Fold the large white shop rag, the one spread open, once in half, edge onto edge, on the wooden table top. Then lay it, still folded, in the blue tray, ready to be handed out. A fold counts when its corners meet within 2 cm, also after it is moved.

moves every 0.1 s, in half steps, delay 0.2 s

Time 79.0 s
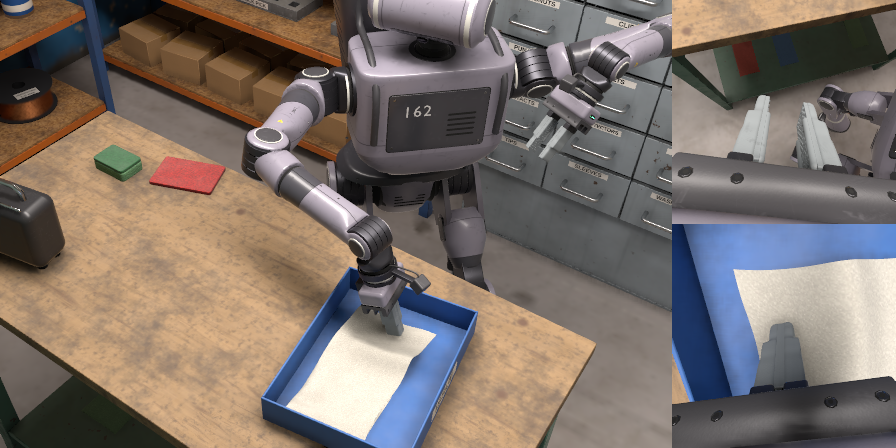C542 R531780487525596487455500411000e469724549 L603736564444577469451500587029e684705631

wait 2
R502500499
R502502499
R502504499
R500504500
hold
R500502500
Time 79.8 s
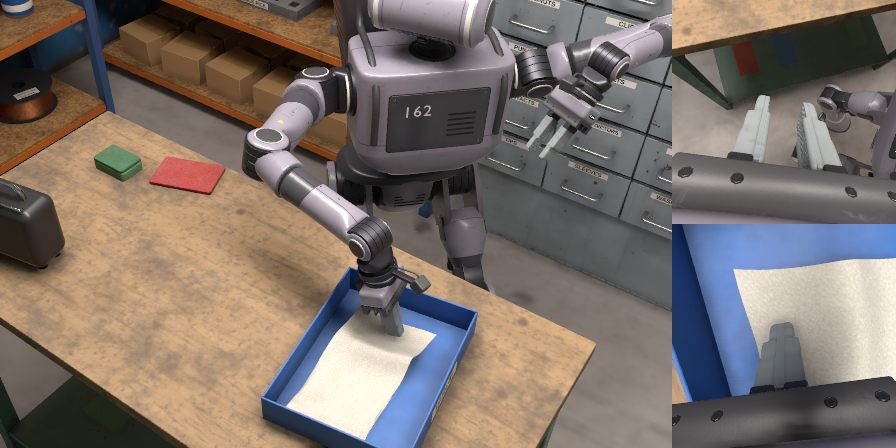C542 R531781487525596487455500411000e470724548 L603736564444577469451500587029e684705631

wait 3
R502502499
R502504499
hold
L500500500
hold
hold
R504504509
R509504520503498501500
R510504524
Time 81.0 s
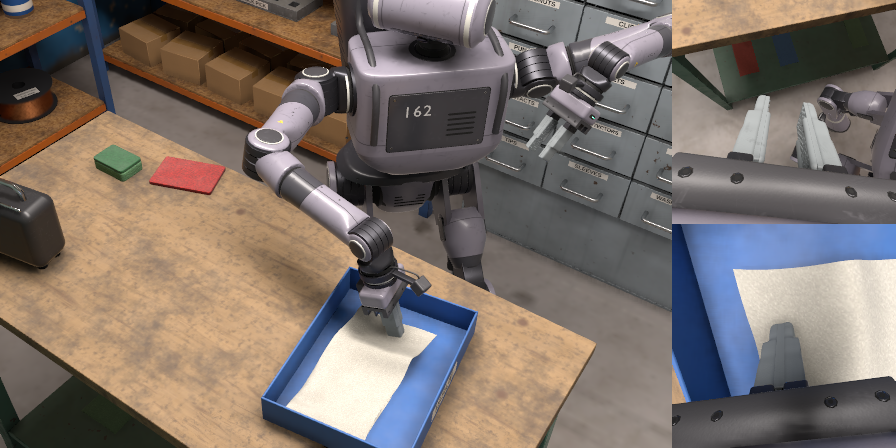C542 R531781487525596487455500411000e470724548 L603736565444577469451500587029e684705631

R511502521
R506498513500500500500
R503492503
R506480498
R513468494
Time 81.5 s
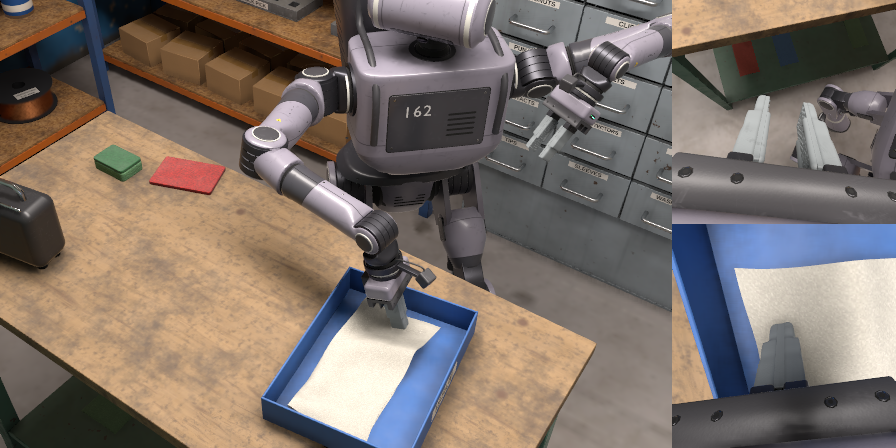C542 R533781492524596488456500410000e468724549 L603736565444577469451500587029e684705631

R528468490
R543472484
R551482482
R551488482
R544492486
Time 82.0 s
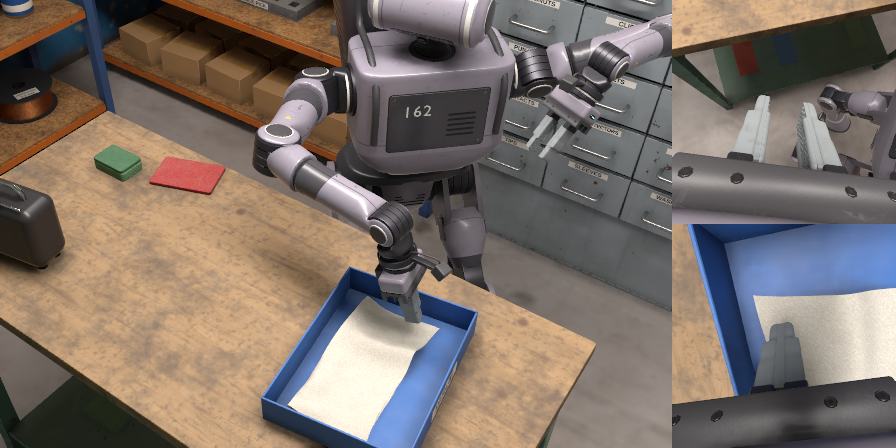C542 R540774489525596488456500410000e475721547 L603736564444577469451500587029e684705631

R532494488
R517498493
R506500498
hold
hold
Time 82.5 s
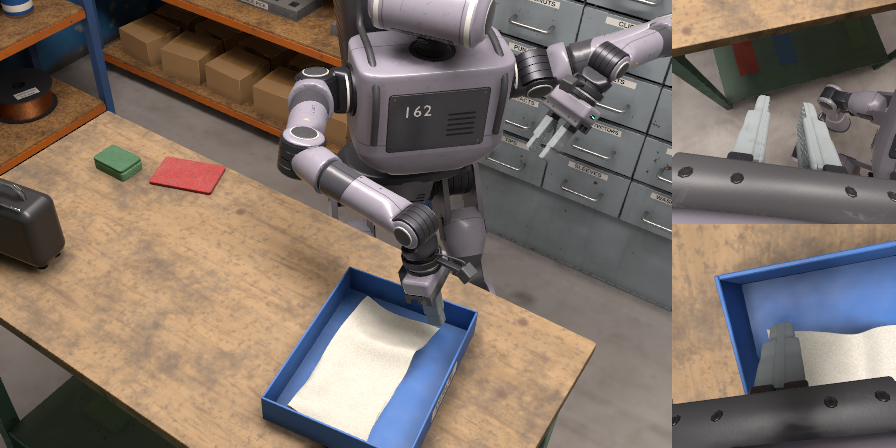C542 R549772486524596488456500410000e486721546 L603736565444577469451500587029e684705631

R502518499
R504536500
R505546502
R504540500497500499500
R503524501
R500508500500502500500
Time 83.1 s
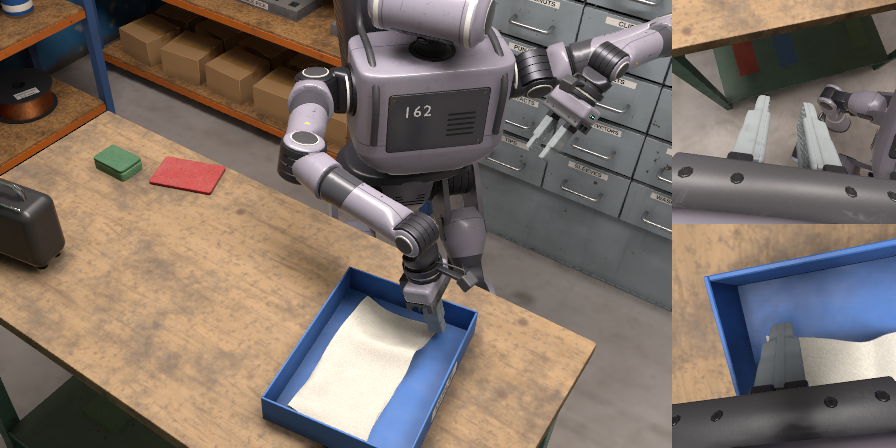C542 R550778486525596488456500410000e487724545 L603736564444577469451500587029e684705631

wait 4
R500502500
hold
R500504500
hold
hold
R494504502
R488504507500498500500
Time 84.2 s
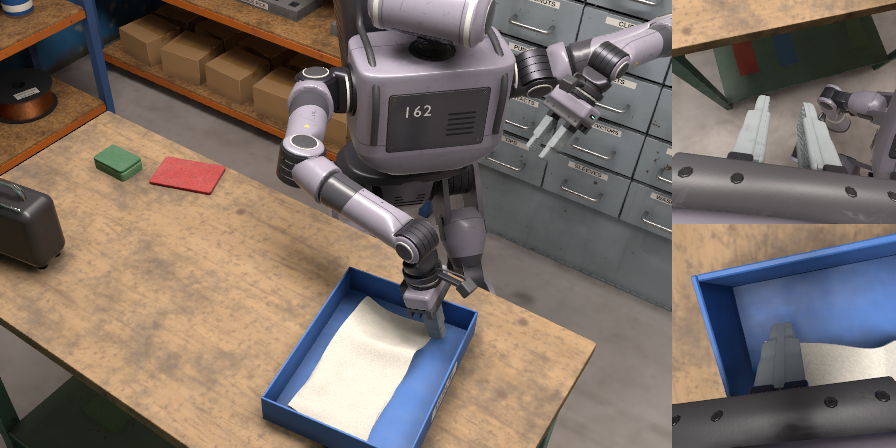C542 R550781486525596487455500411000e486725545 L603736565444577469451500587029e684705631

R484504509
R482504508
R483504507
R483502507
R489500505
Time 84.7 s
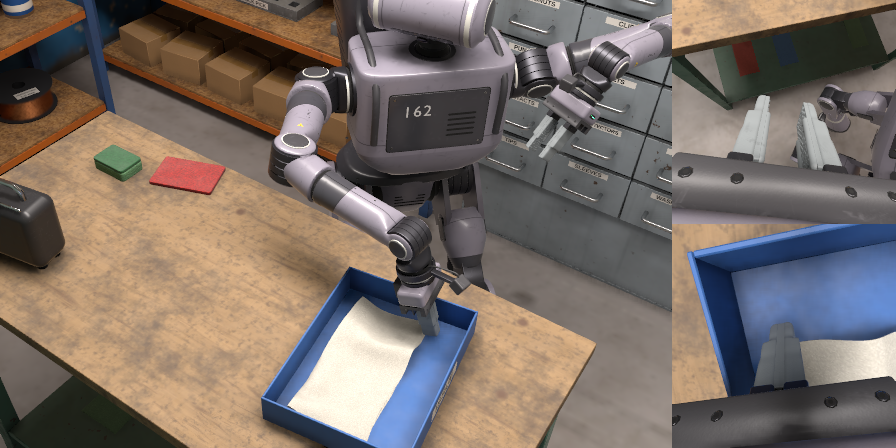C542 R547781488525596487456500410000e482725545 L603736565444577469451500587029e684705631

R496494500
R499480498
R498464496
R497452493
R497446488500500500527
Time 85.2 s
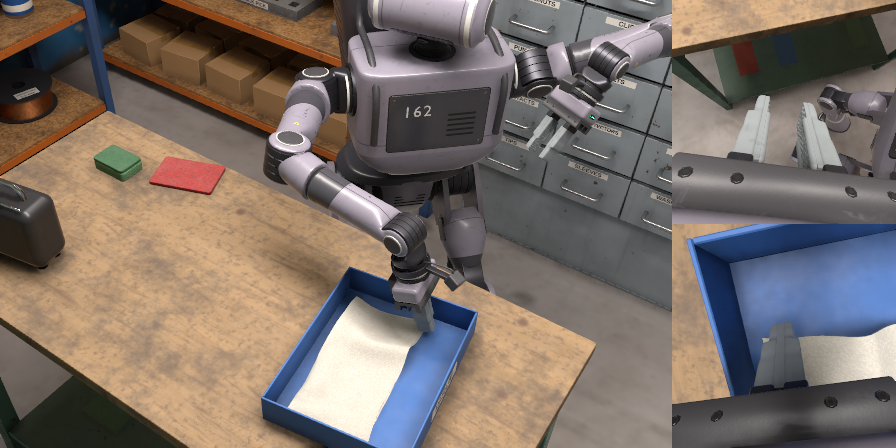C542 R545778488525596488456500410000e480724546 L603736564444577469451500587029e684705631

R496446476
R495446463500500500540
R493452459500500500540
R495458463500500500540
R496466469500500500520
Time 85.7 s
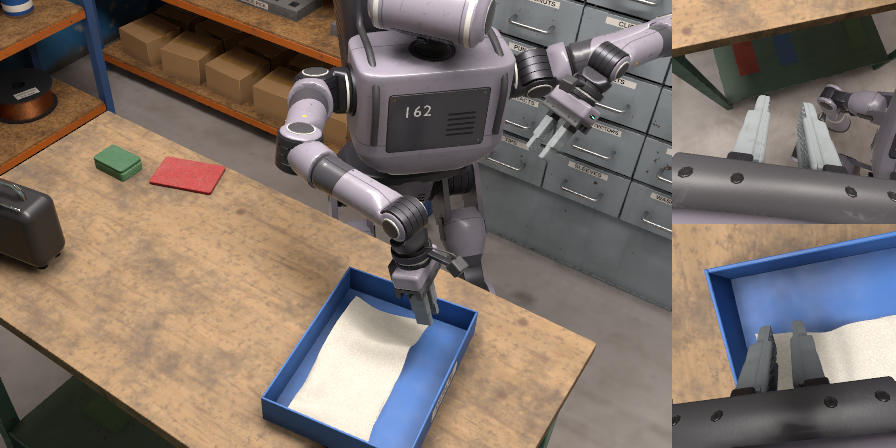C542 R544766483525596488456500410018e485719546 L603736565444577469451500587029e684705631

R497472477
R499484487
hold
R499502498
hold
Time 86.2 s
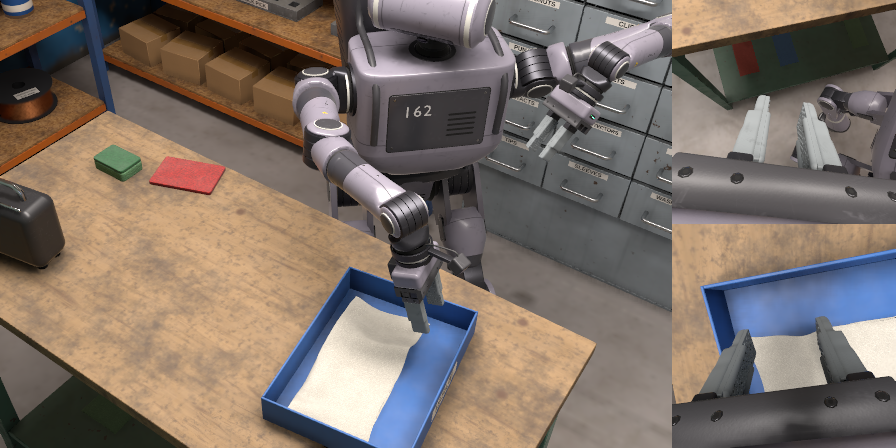C542 R543757476525596488456500410060e498717546 L603736565444577469451500587029e684705631

R498504501500500500484
R502516510
R505530517500500500460
R507544525500502500500
R509554531500502500469
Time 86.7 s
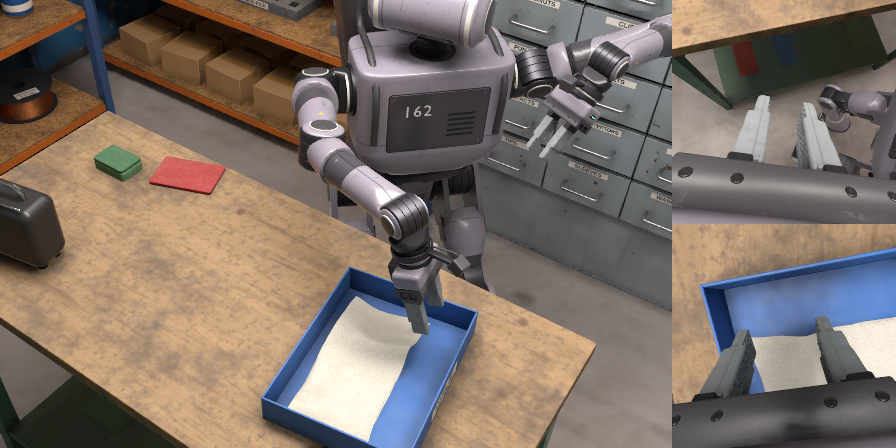C542 R543759476525596488456500410060e496718546 L603736565444577469451500587029e684705631

R510556533
R508552529
R506546524
R503542518
R502538514
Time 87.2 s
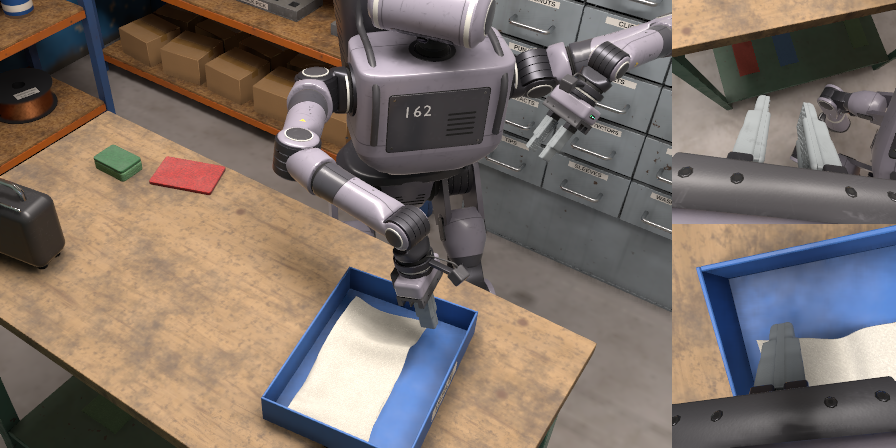C542 R546773485525596487455500411000e484722546 L603736565444577469451500587029e684705631

R501532513
R501520508
hold
R500500500
hold
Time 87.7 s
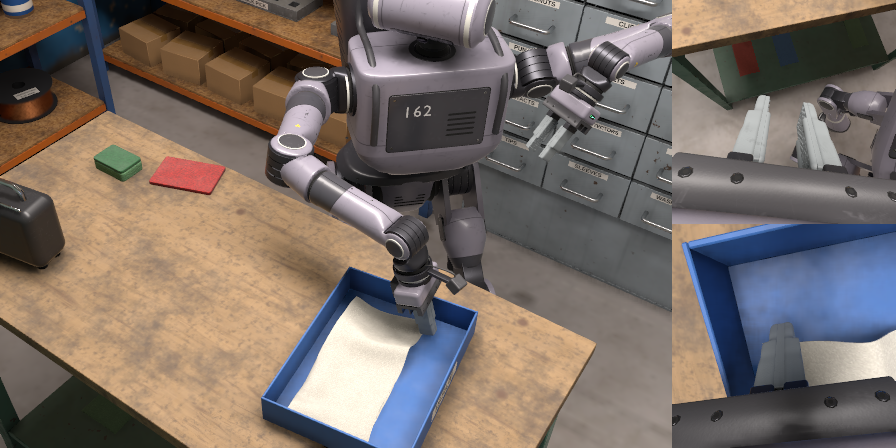C542 R546781488525596487455500411000e481725546 L603736565444577469451500587029e684705631

hold
R500502500
R502502499
R502504499
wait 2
R491504504
R481504510
R474504511
R476504510
R480504509
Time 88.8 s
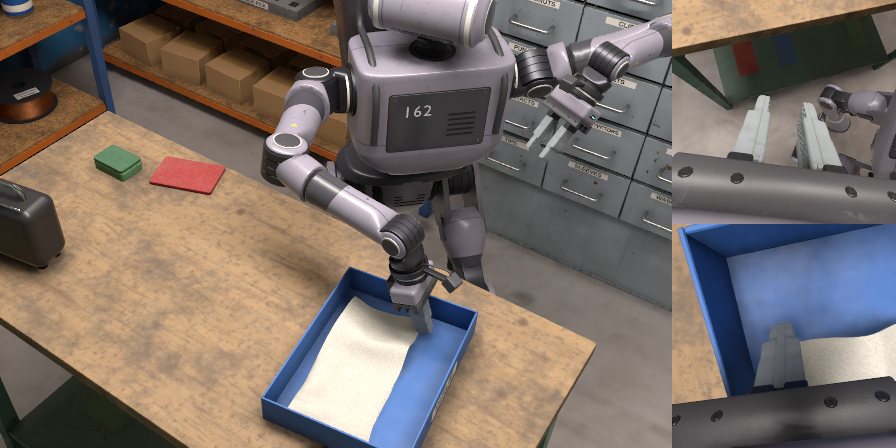C542 R544781489525596487455500411000e478725546 L603736565444577469451500587029e684705631

R482504510
R486504508
R485504506
R485504506
R483504507
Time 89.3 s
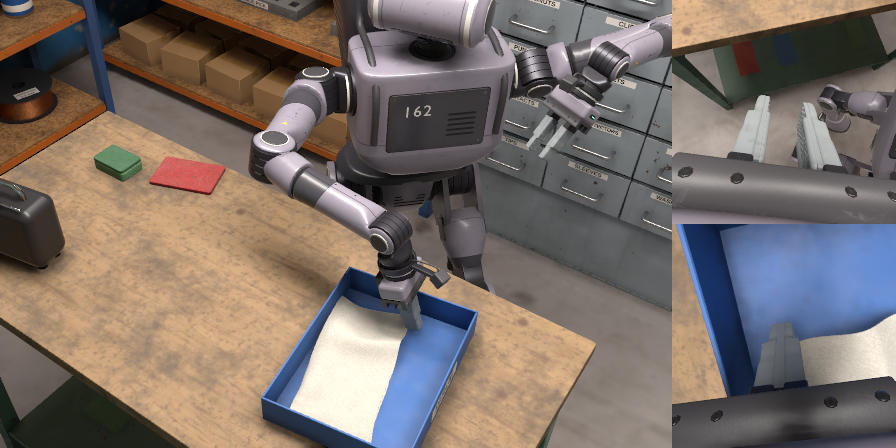C542 R539781492525596487455500411000e473725547 L603736565444577469451500587029e684705631

R486504508
R488504507
R491500504
R494494501
R501480497
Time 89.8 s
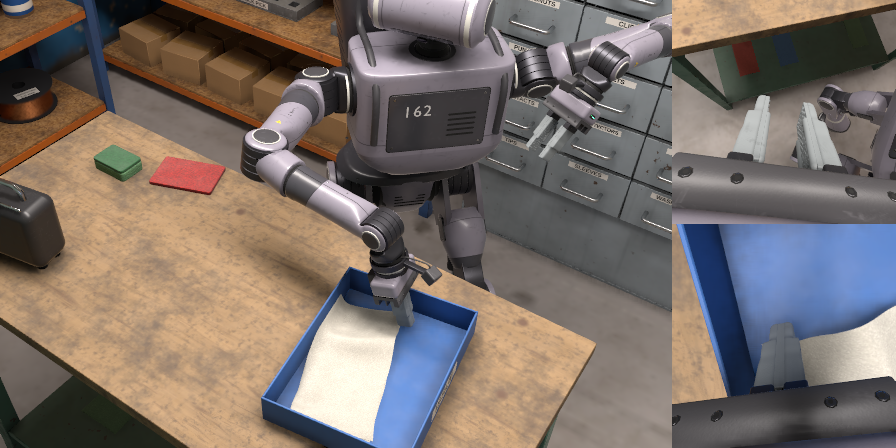C542 R536781493525596487455500411000e469725549 L603736565444577469451500587029e684705631

R504464494
R503450492
R503446486
R502448473
R500452459
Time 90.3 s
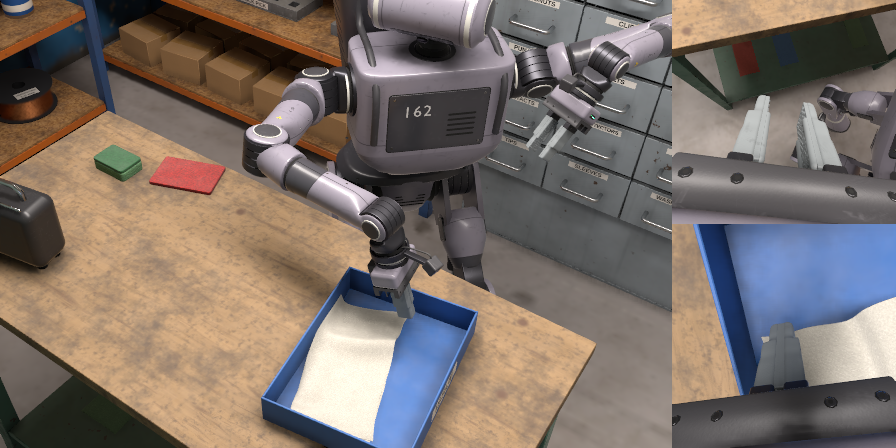C542 R536773492525596488455500411000e470722549 L603736565444577469451500587029e684705631

R499458452
R500462454
R499468461
R498476470
R499488483
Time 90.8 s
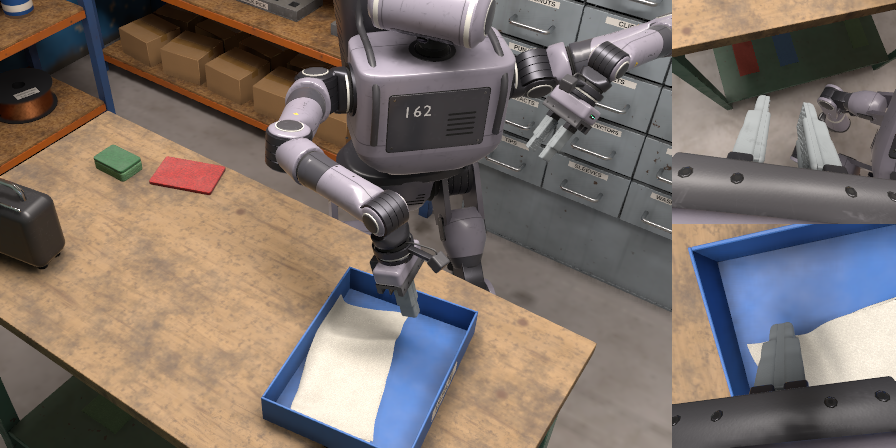C542 R536761481525596488455500411000e480718547 L603736565444577469451500587029e684705631

hold
hold
hold
R492514512501500502500
R486526528
R480538539
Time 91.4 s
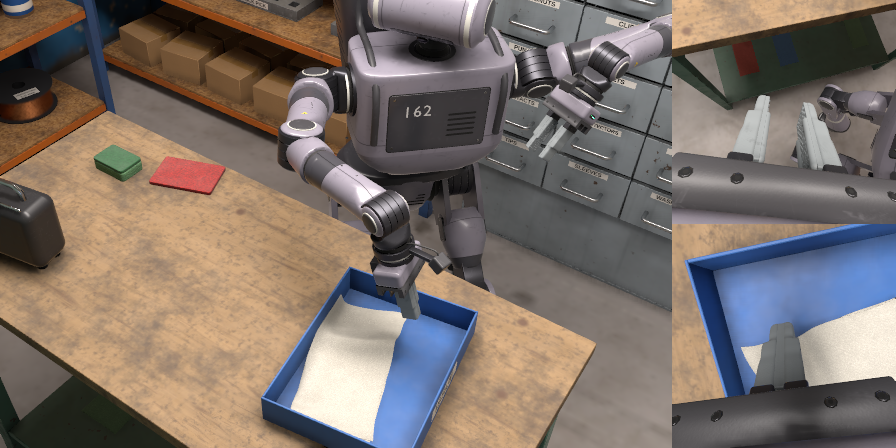C542 R536759478525596488455500411000e486717546 L603736565444577469451500587029e684705631

R477544547
R476546550e428508520
R478546546
R486546532
R492546517
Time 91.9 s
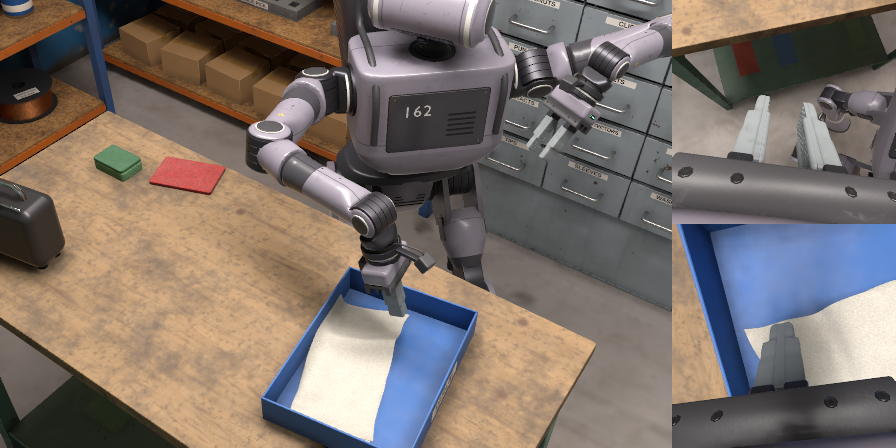C542 R531769488524596488455500411000e469720549 L603736564444577469451500587029e684705631

R498544505
R501538502
R500522500
hold
R500502500
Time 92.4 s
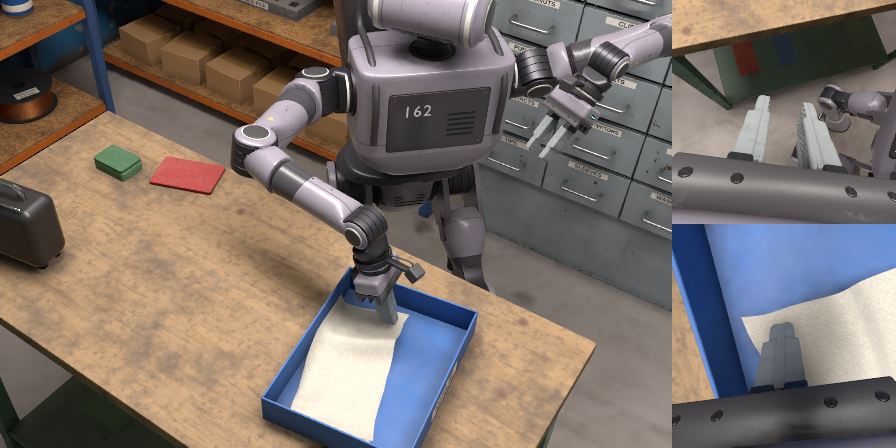C542 R528780493524596488455500411000e464724551 L603736565444577469451500587029e684705631

R500502500
hold
R500502500
hold
hold
R500504500
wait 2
R507504495500502500500
R515504489499506498500
R520502485499508498500
R522502484500510500500
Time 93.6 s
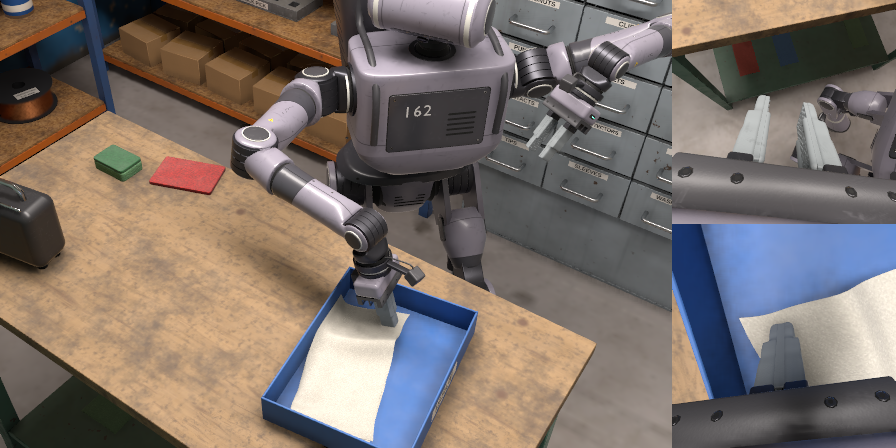C542 R529781493524596488455500411000e464725550 L603736565444577469451500587029e684705631

R522504484500510500500
R521504482500510500500
R517502480500510500500
R517502478500510500500
R517504478500510500500
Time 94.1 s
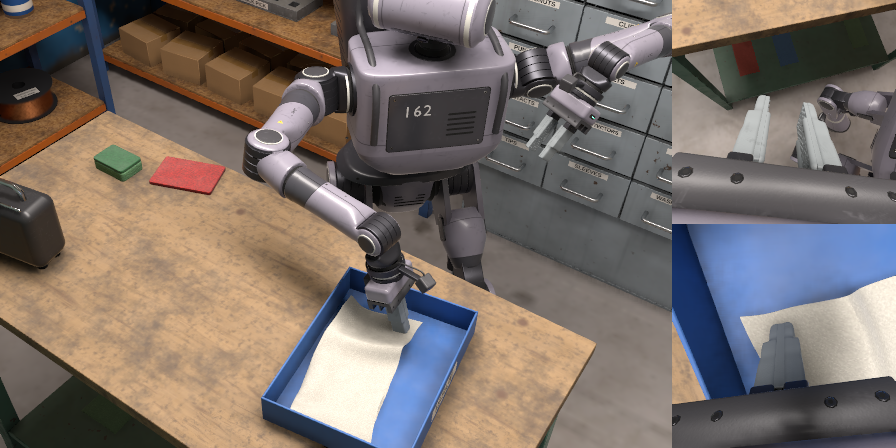C542 R534781489523596486447500415000e471725548 L603736565444577469451500587029e684705631

R517502478499510498500
R515502478499510498500
R512502482498508501500
R507498491
R503492497500502500510
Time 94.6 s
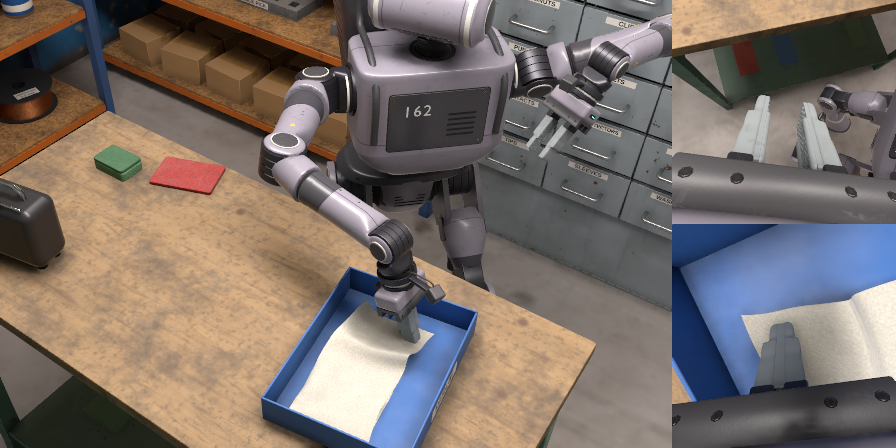C542 R538781484522596484440500420000e478725546 L603736565444577469451500587029e684705631

R499476498500500500507
R502462499500498500510
R503452501499496498500
R503452503500490500500
R505466502500480500503
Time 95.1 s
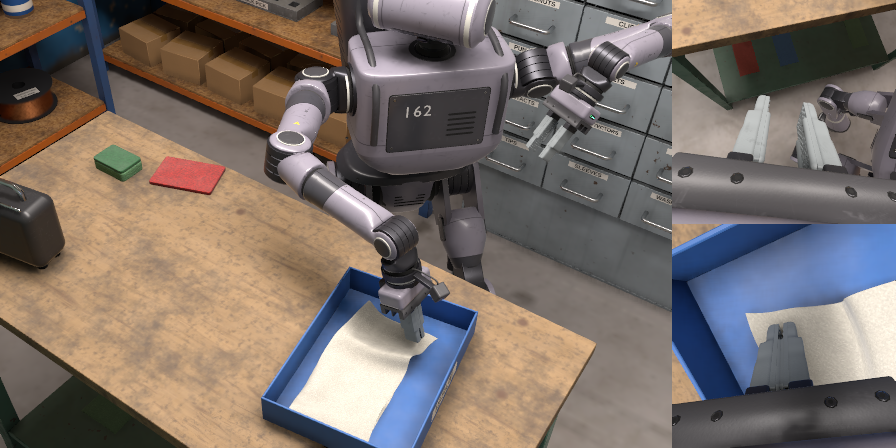C542 R539777482521596483439500421010e480723546 L603736565444577469451500587029e684705631

R511484504500472500505
R511494506500470500500
R509496505501470502500
R509496505501468502500
R509494507500468500505
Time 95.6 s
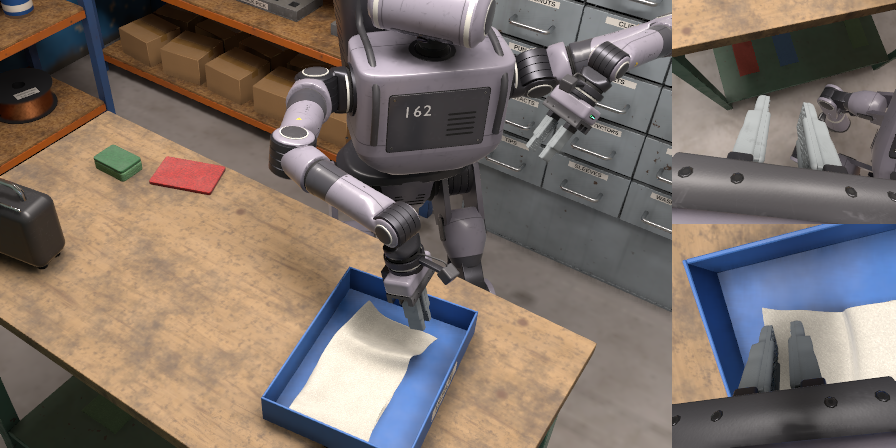C542 R541769483525596487455500411015e483721546 L603736564444577469451500587029e684705631

R509494507500470500500
R509494505500470500503
R509496505501468502500
R509494507501468502503
R509494507500470500500
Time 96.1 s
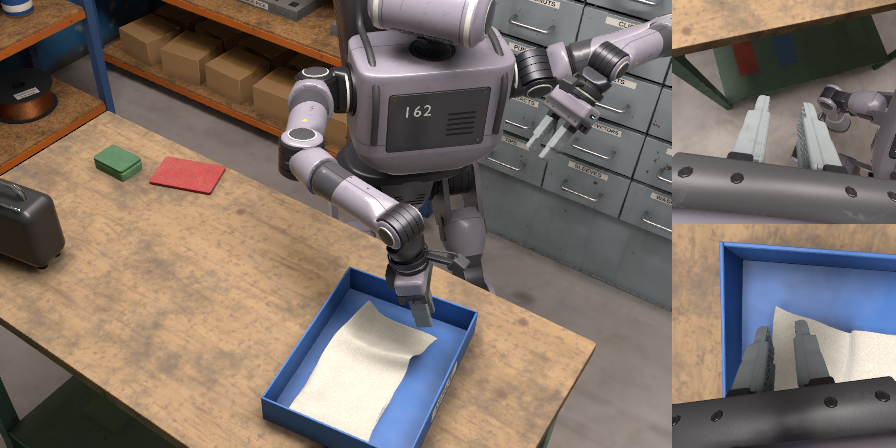C542 R544767484527596495482500402023e487722545 L603736565444577469451500587029e684705631

R509494505498470501500
R509494505498470501500
R509494505501470502505
R509494505501472502500
R509496505500474500500
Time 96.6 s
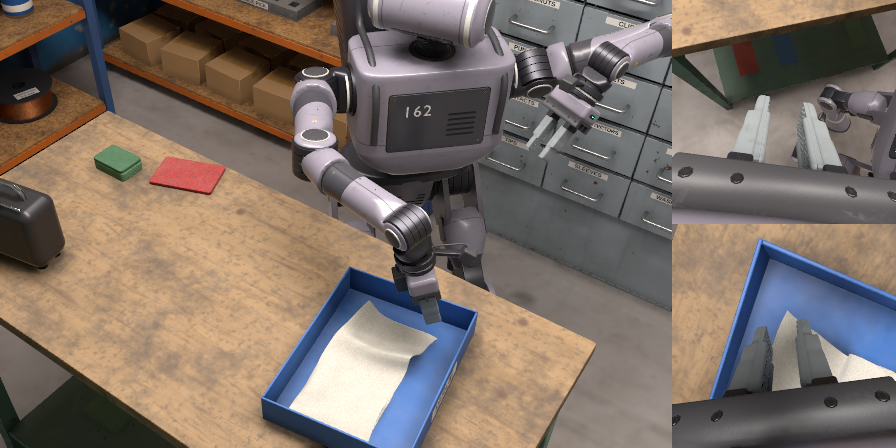C542 R546766486526596502512499401026e493722545 L603736565444577469451500587029e684705631

R504496505500480500500
R503498503500486500500
R503498501500492500500
hold
hold
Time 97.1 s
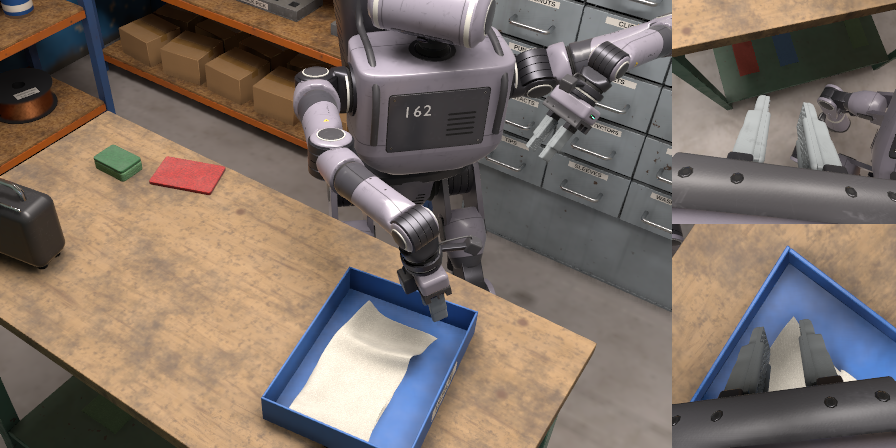C542 R548765487525597508532500405031e501722546 L603736565444577469451500587029e684705631

hold
R500520496499506503503
R502540490498510505505
R503558488499514507500
R504562489499514507500
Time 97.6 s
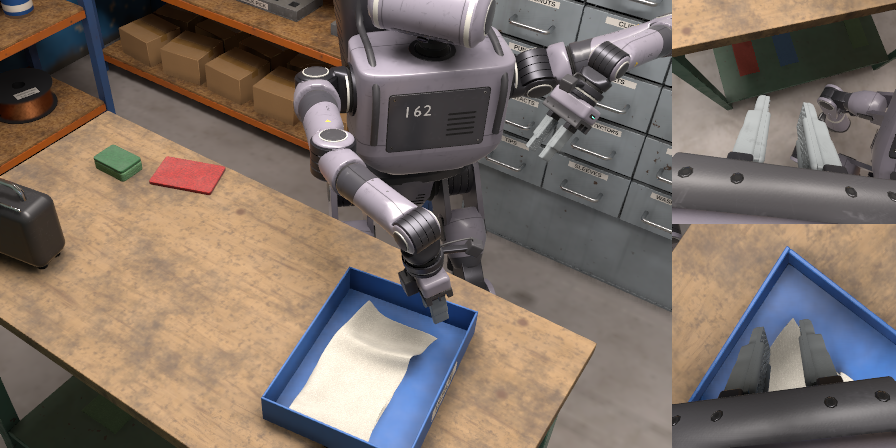C542 R548767487523597508531500405031e501722546 L603736565444577469451500587029e684705631

R505554491497510503500
R505542496
R502524499500502500500
R500508500
hold
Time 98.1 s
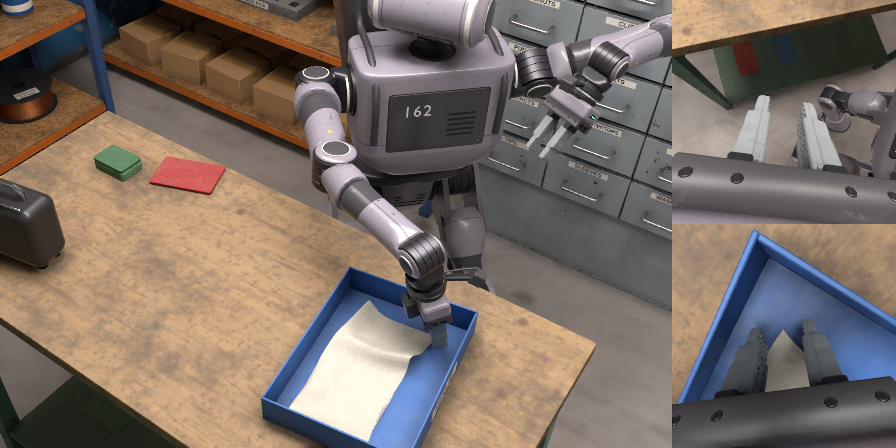C542 R549781485520598505523500403036e502729545 L603736565444577469451500587029e684705631

hold
R500502500
R502504499
R503506501
R503508501
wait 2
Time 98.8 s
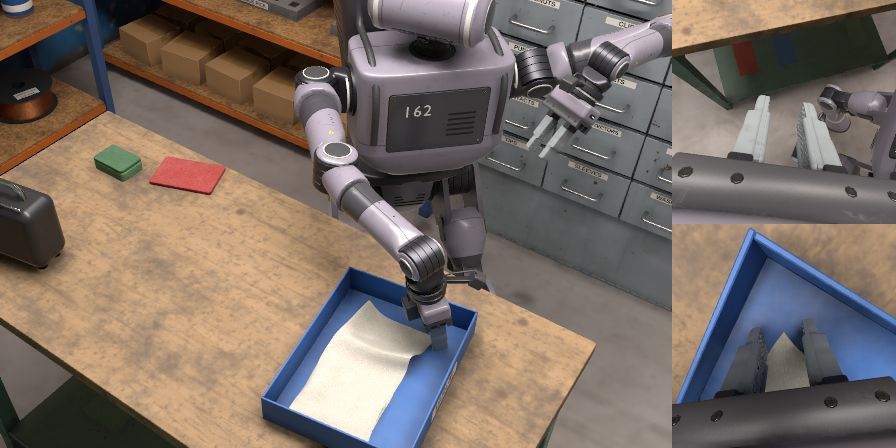C542 R549782485520598505523500403036e502730545 L603736565444577469451500587029e684705631

R497506499500500500493
R497506499500500500486
hold
R500506500501500502478
R499506498
R499506498498500501493
hold
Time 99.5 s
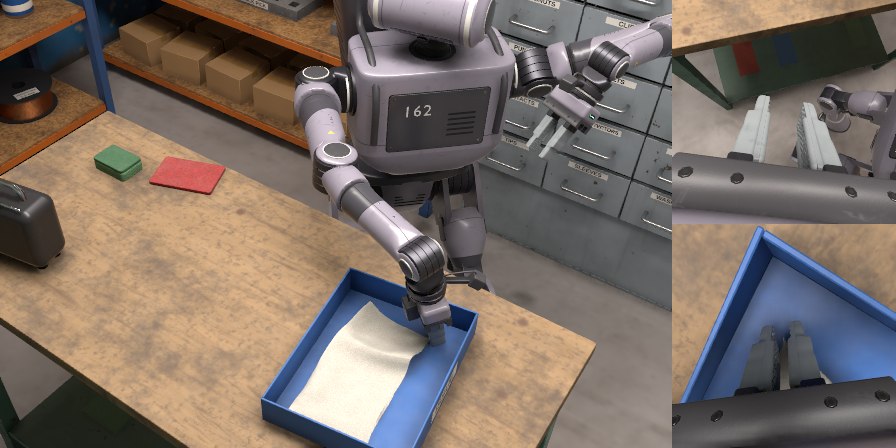C542 R549782485520598505523500403014e503730545 L603736565444577469451500587029e684705631

R501506497500500500495
hold
hold
hold
hold
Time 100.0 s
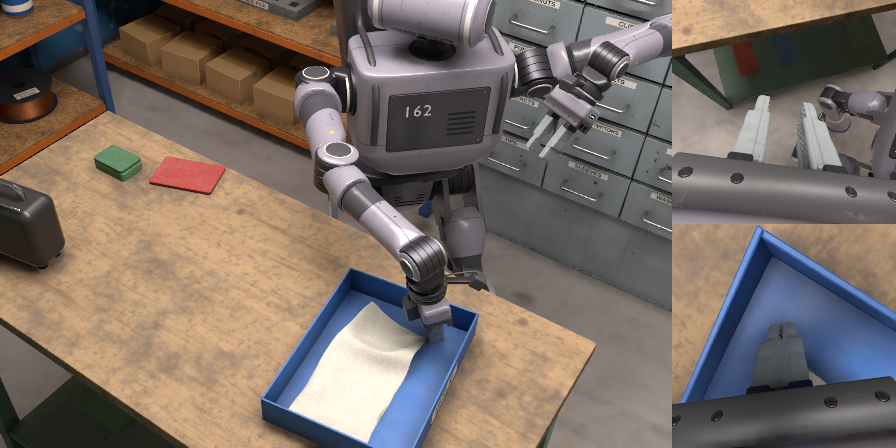C542 R549782485520598505523500403002e503730545 L603736565444577469451500587029e684705631

hold
R500504500
R500502500
R500498500
R500492500499500503500
R496482502499500507500
R494476501498498510500
R491476499497500512500
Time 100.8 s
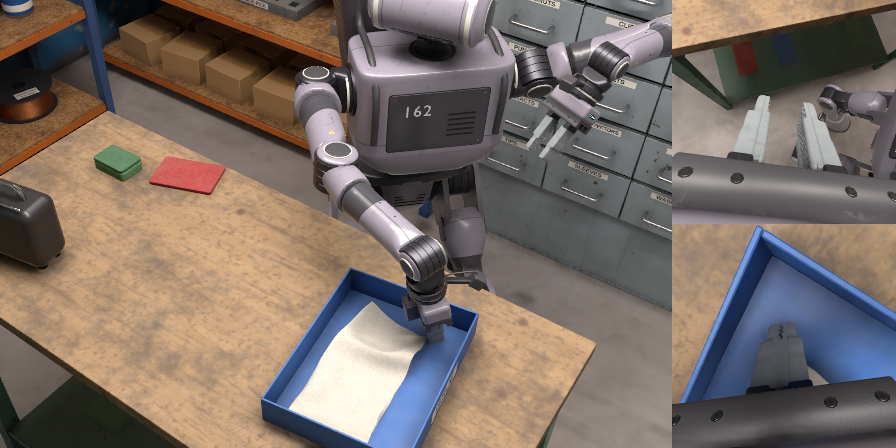C542 R549781485519598504523500403002e503729545 L603736564444577469451500587029e684705631

R487478501497500514500
R486478502496500517500
R487478501496500515500
R487480501497500514500
R486480502497500514500
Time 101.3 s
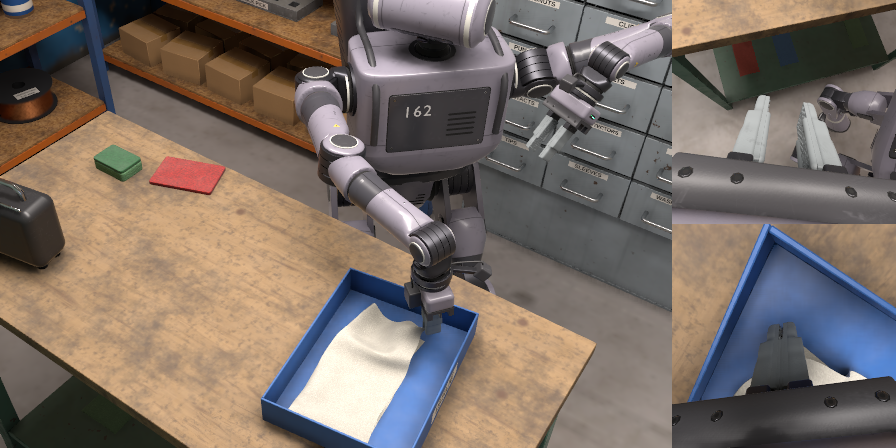C542 R546775485507600502523500403002e505725546 L603736565444577469451500587029e684705631

R486480502496500517500
R487482501497500514500
R491484499498500510500
hold
R498498501
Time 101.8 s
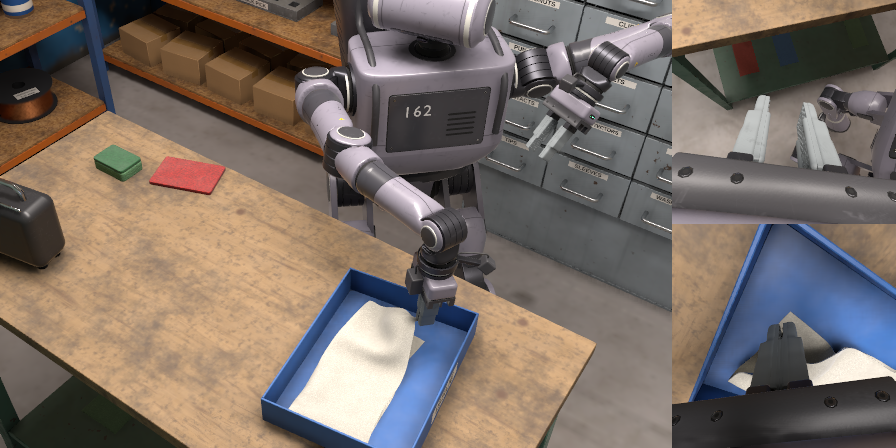C542 R543770485493600499523500403002e508722547 L603736565444577469451500587029e684705631

hold
hold
R498512496501500497500
R497522493503500492500
R496532491503500488500
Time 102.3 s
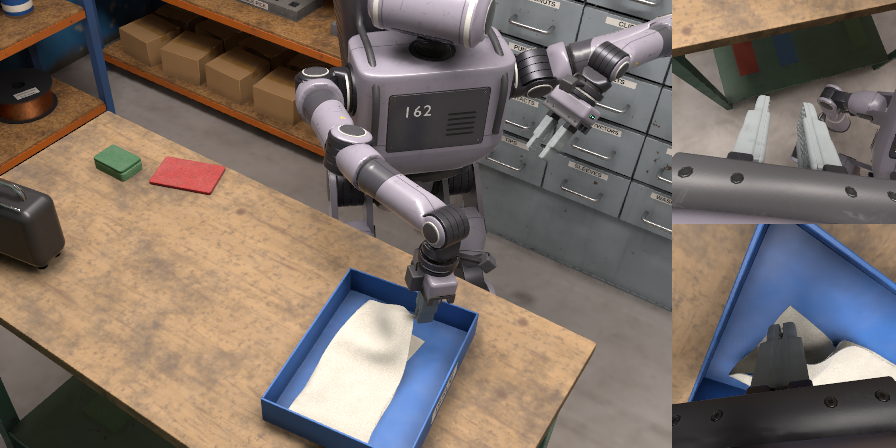C542 R542769485491600498523500403002e508721547 L603736565444577469451500587029e684705631

R495532489503500486500
R496530491503500486500
R496524491502500488500
R498514494501500493500
hold
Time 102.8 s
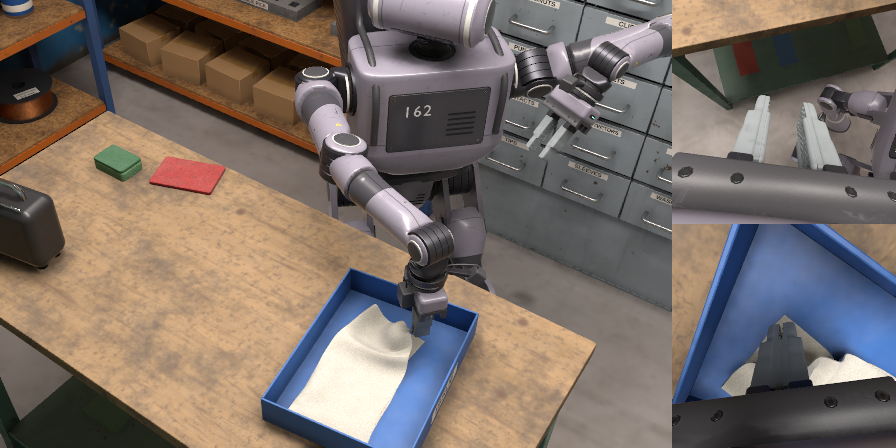C542 R541776483502600501523500403002e506725546 L603736565444577469451500587029e684705631

hold
hold
R500502500501500497500
R501504502502500495500
R500506500503500492500
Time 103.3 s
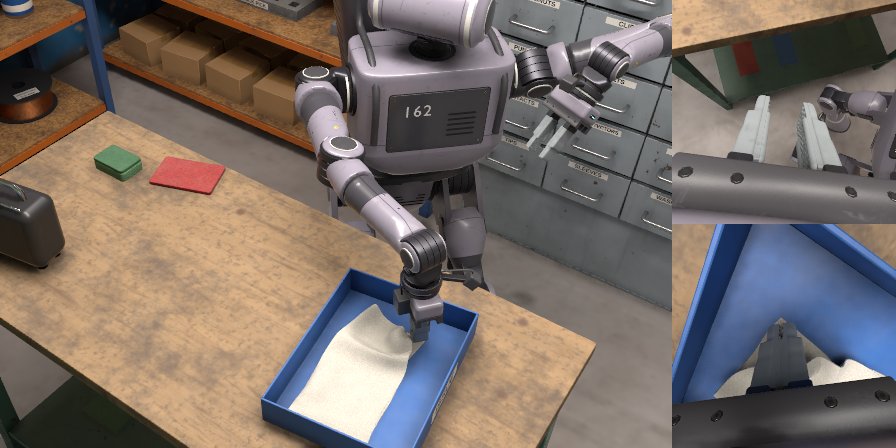C542 R541778482505600501523500403002e505727545 L603736565444577469451500587029e684705631

R500506500502500490500
R500506500501500491500
R500506500501500493500
R501506502503500492500
R501506502503500492500
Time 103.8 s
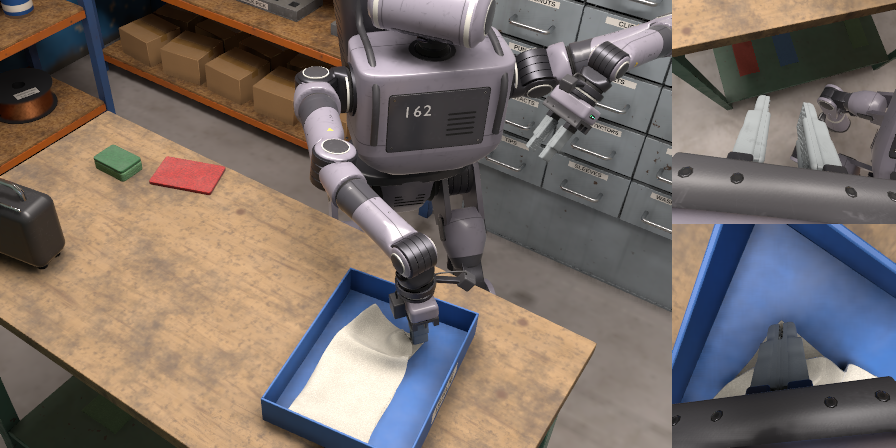C542 R541779482513599503523500403002e502728545 L603736565444577469451500587029e684705631

R500504500501500491500
R502504499501500493500
R500502500502500495500
hold
hold
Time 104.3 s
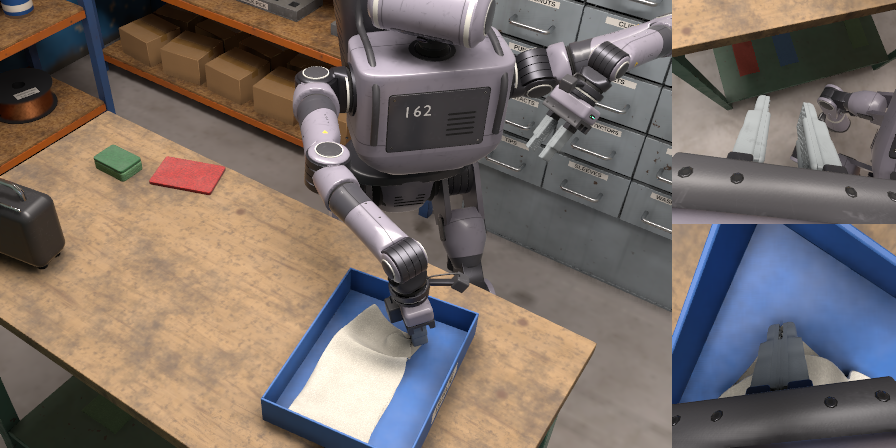C542 R541781482519598505523500403002e499729544 L603736565444577469451500587029e684705631

hold
R500502500
hold
R502504499
R502504499
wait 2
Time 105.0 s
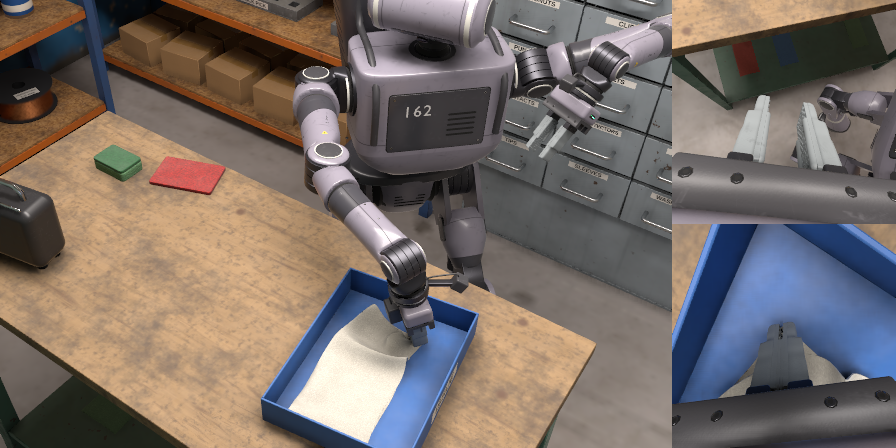C542 R541781482520598505523500403002e499730544 L603736565444577469451500587029e684705631

hold
R500502500
R500504500
R500504500
hold
R500506500
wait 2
R500504504500496500500
R501504508500494500500
R500504511500492500500
R500504511500492500500
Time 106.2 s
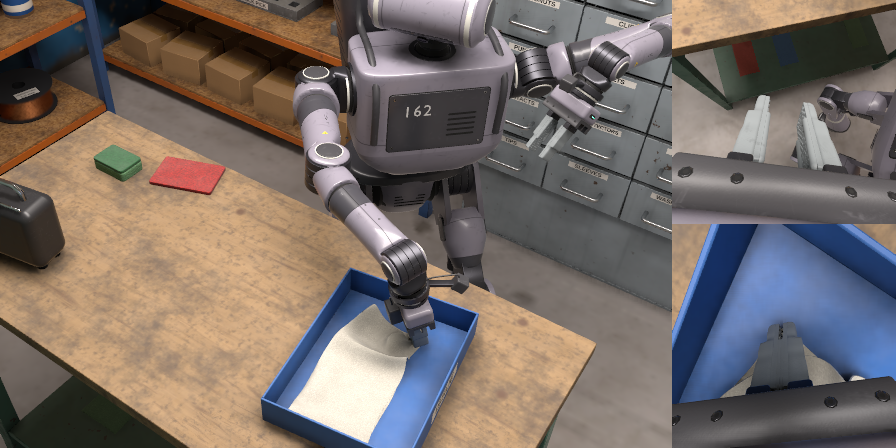C542 R542782483520598505524500403002e498730544 L603736565444577469451500587029e684705631

R499504509500492500500
R500504511500492500500
R500506511500492500500
R500506511502492499500
R500506511503492501500
